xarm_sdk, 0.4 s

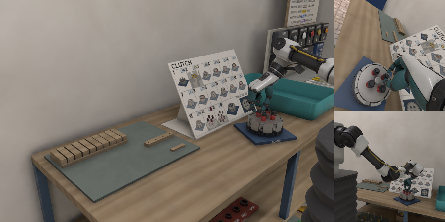R 523 -379 98, 0 0 -100, 53 85 0, 10, tips 15 29 124, 15 64 126, 6 43 74, -10 40 66, -21 39 60. Base. Camera -14 593 512, 68 -63 -37, -68 -73 -1
arm.set_servo_cartesian([523.0, -378.9, 97.8, 179.8, 0.0, 148.2])
arm.set_gripper_position(89)
arm.move_thumb(14.8, 29.0, 124.2)
arm.move_index(15.3, 64.4, 125.5)
arm.move_middle(5.8, 43.5, 74.2)
arm.move_ring(-10.0, 39.9, 65.9)
arm.move_little(-21.5, 38.8, 59.6)
base.move(0.0, 0.0, 0.0)

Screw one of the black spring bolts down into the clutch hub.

arm.set_servo_cartesian([523.0, -379.3, 98.4, 179.8, 0.0, 142.1])
arm.set_gripper_position(0)
arm.move_thumb(14.8, 33.7, 124.4)
arm.move_index(16.5, 54.4, 125.7)
arm.move_middle(5.7, 43.6, 74.4)
arm.move_ring(-10.0, 39.8, 65.9)
arm.move_little(-21.2, 38.8, 59.6)
base.move(0.0, 0.1, 0.0)
